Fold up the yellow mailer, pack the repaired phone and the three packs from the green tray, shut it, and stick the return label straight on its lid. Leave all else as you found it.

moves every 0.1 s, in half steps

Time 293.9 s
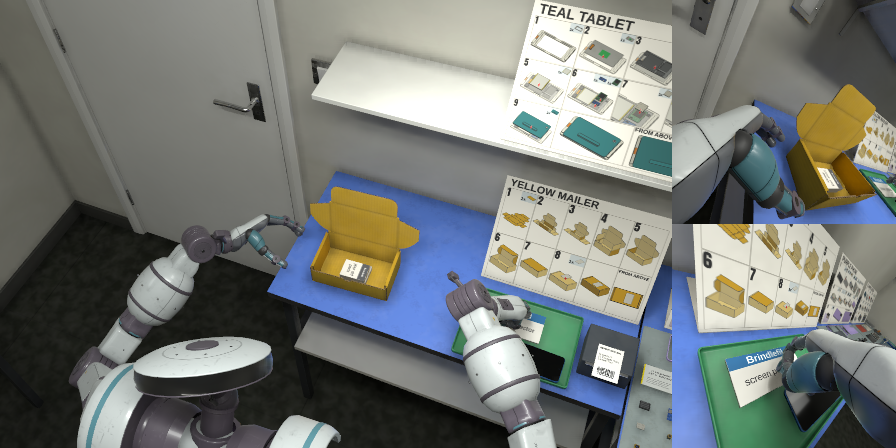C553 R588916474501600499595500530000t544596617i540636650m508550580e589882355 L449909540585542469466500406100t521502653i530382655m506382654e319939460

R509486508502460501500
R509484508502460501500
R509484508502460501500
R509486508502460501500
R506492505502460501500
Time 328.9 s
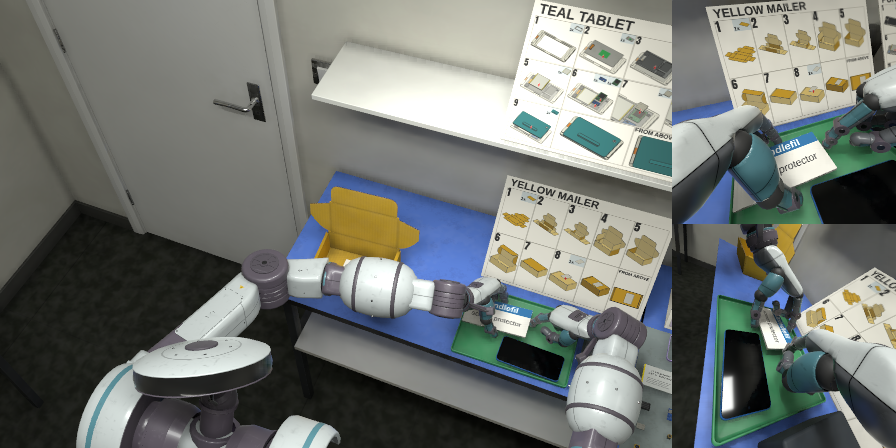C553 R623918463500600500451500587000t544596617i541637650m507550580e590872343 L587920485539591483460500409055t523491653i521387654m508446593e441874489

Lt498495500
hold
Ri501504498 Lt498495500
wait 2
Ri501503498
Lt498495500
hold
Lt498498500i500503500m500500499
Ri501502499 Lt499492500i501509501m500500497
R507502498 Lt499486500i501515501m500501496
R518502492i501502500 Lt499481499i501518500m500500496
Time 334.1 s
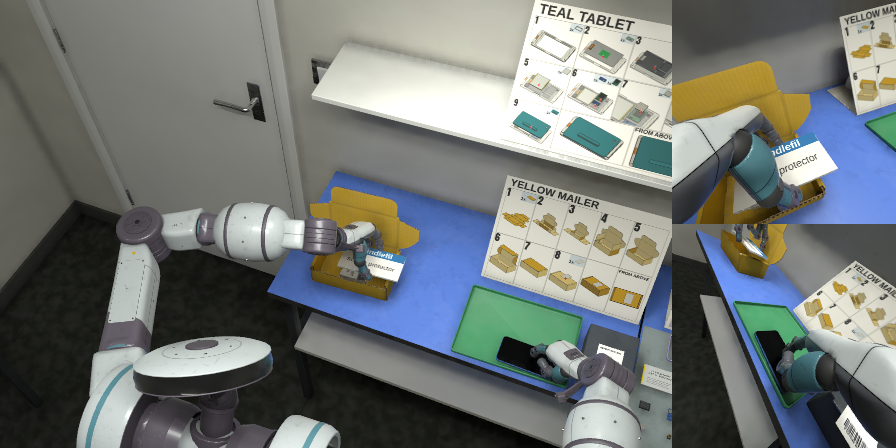C553 R615917438500600500474500597000t544596617i540636649m507550580e583837313 L506900519529595485464497407051t523489653i521391655m508444578e365856512

L457508518
L457504521
L459504520e456498496
L461502517
L476500509
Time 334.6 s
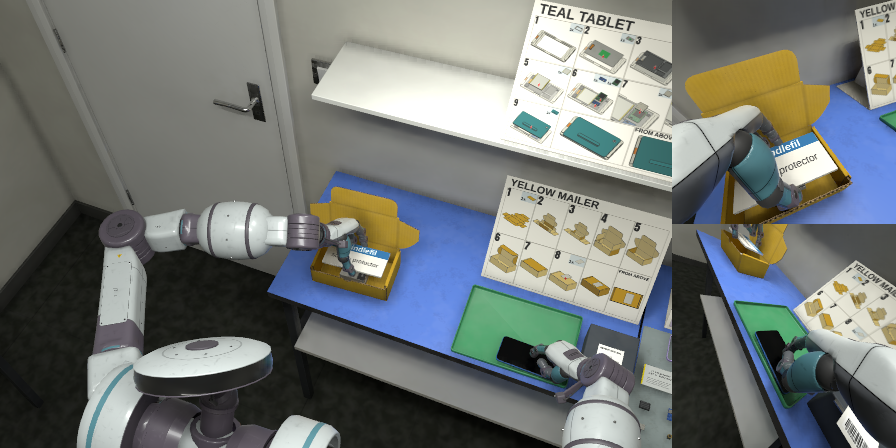C553 R615917438500600500474500597000t544596617i540636649m507550580e583838313 L495901523529595485464496407051t523489653i521391655m508444578e355857511

hold
hold
hold
hold
L500510503
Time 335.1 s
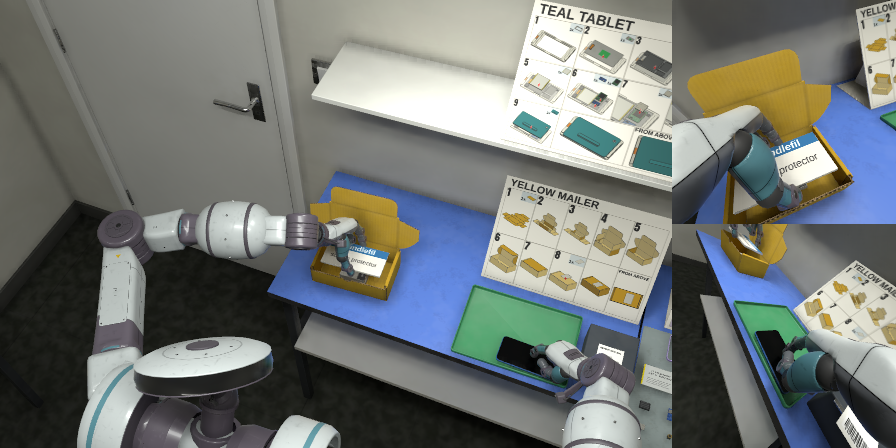C553 R615917438500600500474500597000t544596617i540636649m507550580e583838313 L495901523529595485464496407051t523489653i521391655m508444578e354857511

L502520507
L503528508
L503526508
L500520506
L499516502
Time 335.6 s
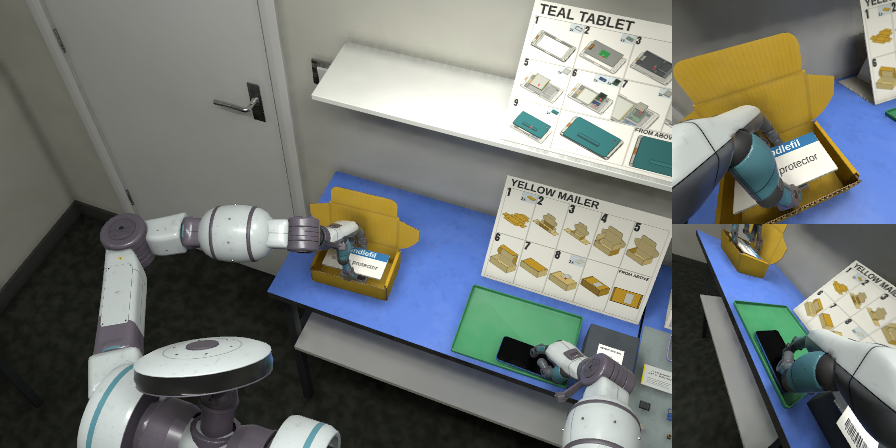C553 R615917438500600500474500597000t544596617i540636649m507550580e583838313 L496907525529595485463496407051t523489653i521391655m508444578e354861511

L499512502
L499514502e497502500
L500514503
L500514503
L502508501
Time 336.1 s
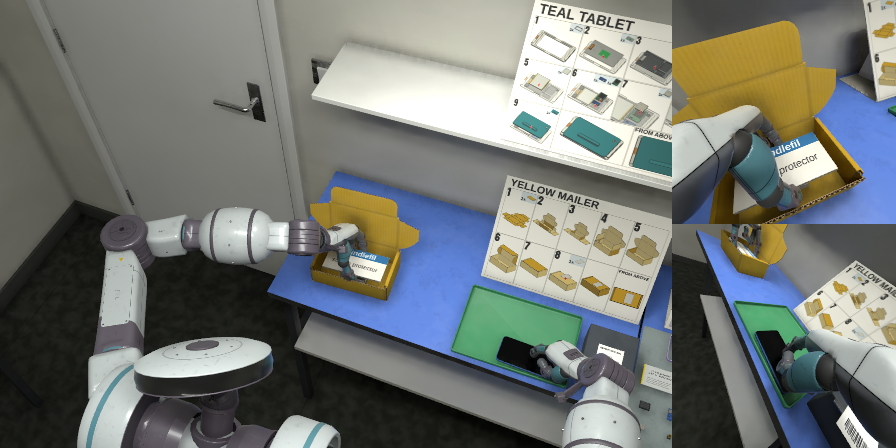C553 R615917438500600500474500597000t544596617i540636649m507550580e583838313 L496910525529595485463496407051t523489653i521391655m508444578e354862511

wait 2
L500500500
hold
Lt501491500i501508500
Lt499500500i500501500
Lt500501500i500499500
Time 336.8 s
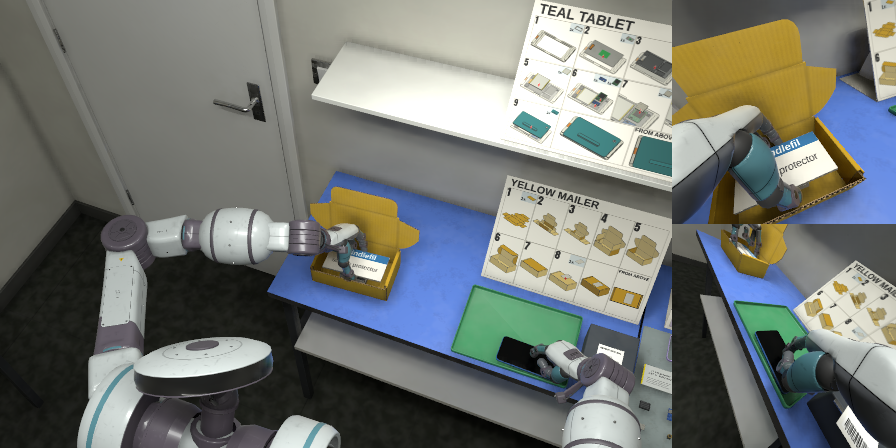C553 R615917438500600500474500597000t544596617i540636649m507550580e583838313 L496910525529595485464496407053t523490653i521390655m508444578e354862511

hold
Lt500501500i500499500
hold
Lt500503500i500497500
hold
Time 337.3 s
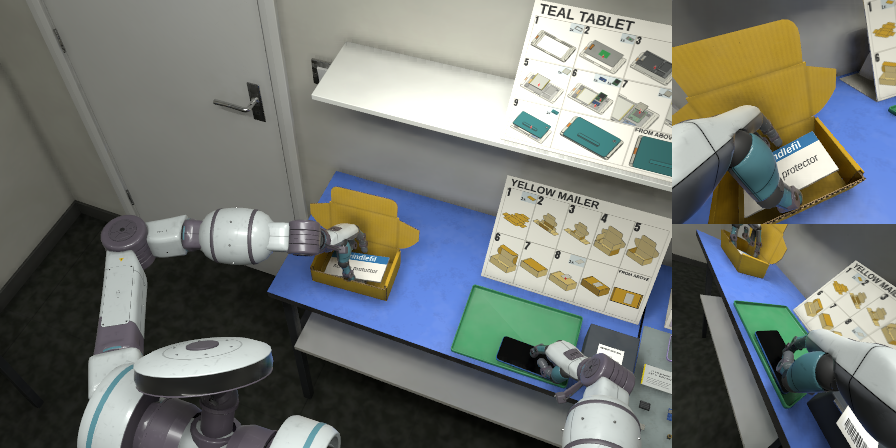C553 R615917438500600500474500597000t544596617i540636649m507550580e583838313 L496910525529595485464496407056t523492653i521387655m508444578e354862511

Lt500504500m500501504
Lt499504500i501500500m500502508
Lt499503500i500501500m500502509
Li500502500m500500507
Lm500500505
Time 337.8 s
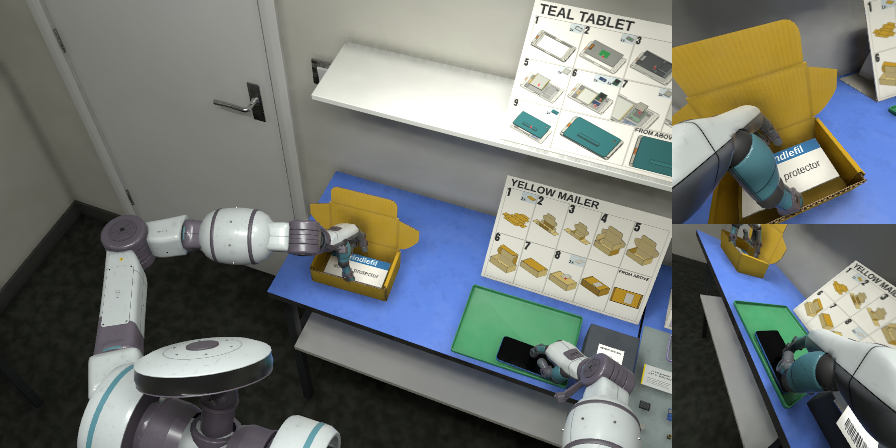C553 R615917438500600500474500597000t544596617i540636649m507550580e583838313 L496910525529595485464496407059t522495654i521387655m508446588e354862511

Lt499502500
Lm500500501
hold
Lt499502499
hold
Lm500500503
R497504500 L500494500t499497500i500503500
R493508499 L500488500t500494500i501505500m500500502
R491510498 L500484500t501487501i501511501m500500497
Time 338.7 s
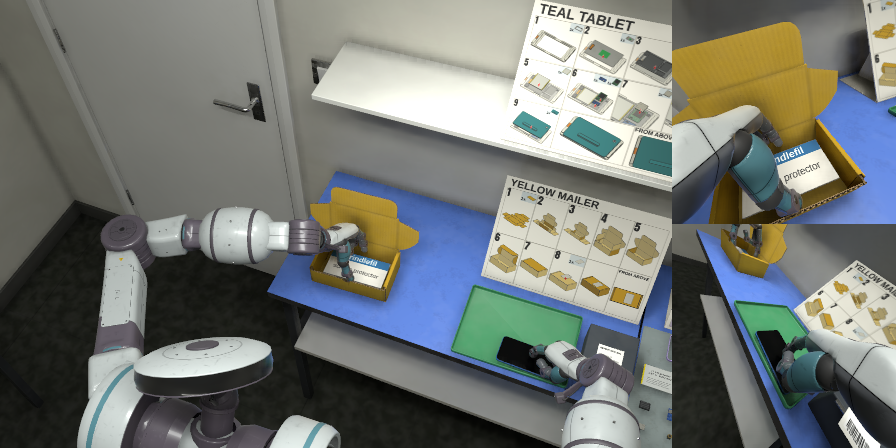C553 R614918438500600500474500597000t544596617i540636649m507550580e583838313 L496909525529595485464496407056t521494653i521391655m508446592e354862511

R494510498 L501484498t500499500i500501500m500500501
R498510499 L502476494i500497500
R500510500 L506468490
L508462485e507476501
R499504502 L507462483t500501500
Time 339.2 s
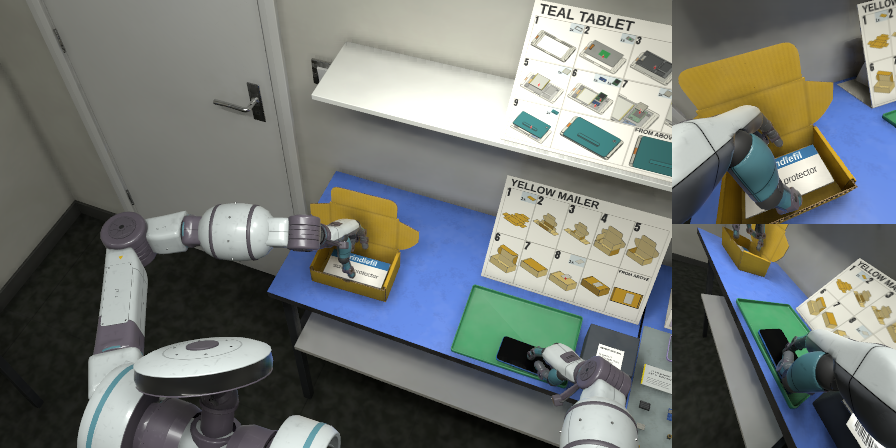C553 R614920438500600500474500597000t544596617i540636649m507550580e583838313 L497903524529595485464496407054t521493653i522391655m508446593e355859511

R499504502 L525470477
R499508502 L549486469500500500500e553490507
R500506503 L570496463
R499506504 L574498461
R498504506 L573498463e575494502
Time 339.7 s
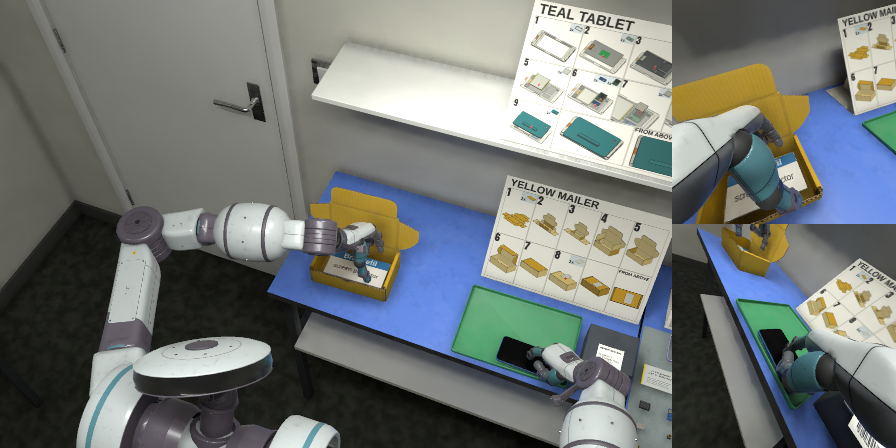C553 R613920439500600501474499597000t544596617i540636649m507550580e583838313 L509899516529595485464496407055t521493653i522391655m508446593e368856513

R496504507 L569496467
R492502512 L570494469
R485502517 L570494466e575494497
R483504522 L566498467501500498500
R483504522 L558506471501500496500
